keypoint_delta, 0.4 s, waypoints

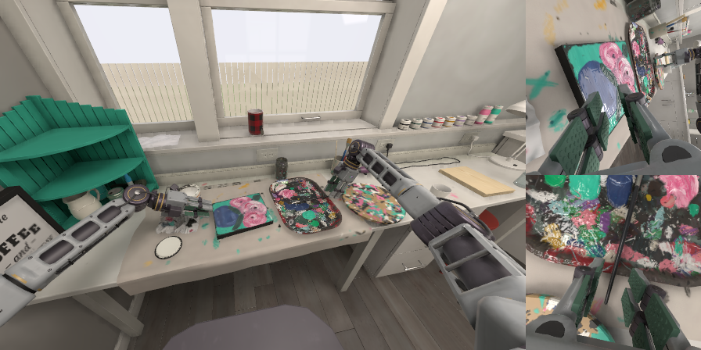R 335 551 645, -33 94 -6, -17 1 98, 36. L -225 507 490, 81 50 29, 48 -86 17, 25. Camera 598, 0 57 82, 100 0 0

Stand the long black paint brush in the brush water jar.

R501513499500500501500499501 L500500499500500502500500502
